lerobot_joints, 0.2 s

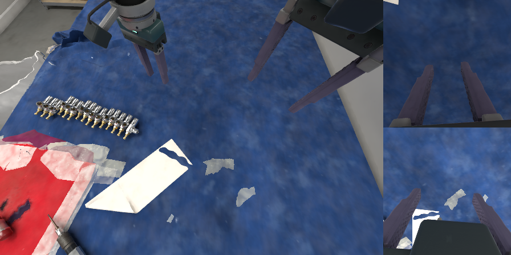R joints 70 -8 -90 58 71 -82 67, 345 53 1052, 0 0 -100, 0 -100 0, 80. L joints 1 53 -27 104 47 -79 45, 243 304 958, 0 1 -100, -29 96 1, 42. Torso joints 780. Camera 137 42 1239, 24 27 -93, 75 -66 0
{"right_j1.pos": 69.5, "right_j2.pos": -8.5, "right_j3.pos": -89.7, "right_j4.pos": 57.5, "right_j5.pos": 71.1, "right_j6.pos": -82.1, "right_j7.pos": 67.2, "right_grip.pos": 100, "left_j1.pos": 0.7, "left_j2.pos": 53.2, "left_j3.pos": -27.0, "left_j4.pos": 103.7, "left_j5.pos": 46.5, "left_j6.pos": -78.8, "left_j7.pos": 44.9, "left_grip.pos": 52, "t1.pos": 780.0}

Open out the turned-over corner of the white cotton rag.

{"right_j1.pos": 69.5, "right_j2.pos": -8.4, "right_j3.pos": -89.7, "right_j4.pos": 57.7, "right_j5.pos": 71.0, "right_j6.pos": -82.1, "right_j7.pos": 67.4, "right_grip.pos": 100, "left_j1.pos": -7.7, "left_j2.pos": 51.6, "left_j3.pos": -26.8, "left_j4.pos": 113.1, "left_j5.pos": 40.1, "left_j6.pos": -80.0, "left_j7.pos": 60.7, "left_grip.pos": 2, "t1.pos": 780.0}
